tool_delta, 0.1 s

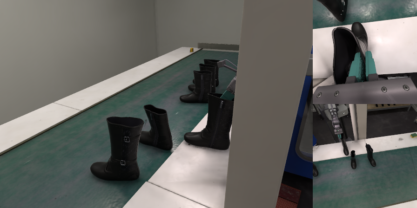R 256 373 831, -47 83 29, 48 -3 88, 8. Base. Camera 596, -2 42 91, 100 6 0

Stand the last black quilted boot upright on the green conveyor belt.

R505500493499499500492 B500500500
